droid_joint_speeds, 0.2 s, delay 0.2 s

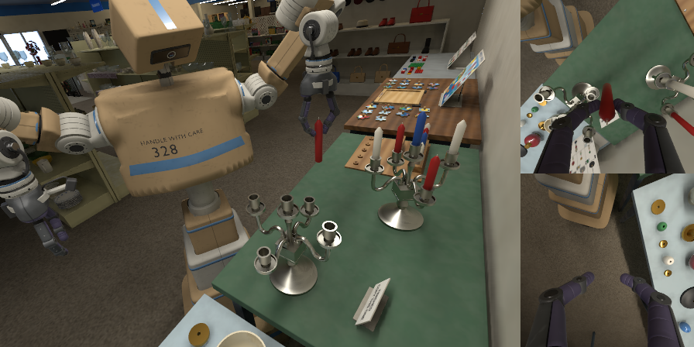R joints 147 52 -124 134 -77 32 153, 284 -329 260, 0 0 -100, 98 22 0, 38, tips 0 -28 146, 0 27 147. L joints 162 43 -129 117 -85 49 53, 298 334 364, 0 0 -100, 9 100 0, 15, tips 0 16 146, 0 -16 146. Torso joints 480. Base. Camera 838 -7 637, -81 24 -53, 36 93 -12

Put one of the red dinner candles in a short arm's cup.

[0.00, 0.00, 0.00, 0.00, 0.00, 0.00, 0.00, 0.70, 0.000, 0.000, 0.000, 0.000, 0.000, 0.000, 0.00, 0.00, 0.00, 0.00, 0.00, 0.00, 0.00, 1.00, 0.000, 0.000, 0.000, 0.000, 0.000, 0.000, 0.000, 0.009, -0.013, -0.01]
